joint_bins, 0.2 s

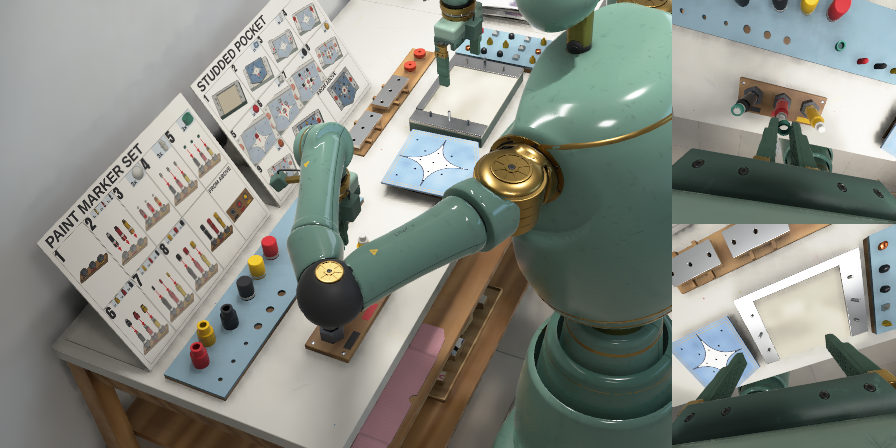R joints 102 54 -90 115 126 -110 96, 465 -242 144, 0 0 -100, 0 -100 0, 110. L joints 109 76 -93 134 130 -112 103, 372 310 165, 0 0 -100, 15 -99 0, 17. Torso joints 252. Base. Camera -441 1212 1379, 48 -54 -69, -81 -58 -11

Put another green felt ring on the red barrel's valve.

128 128 128 128 128 128 128 255 122 132 126 133 117 134 129 1 128 128 128 128
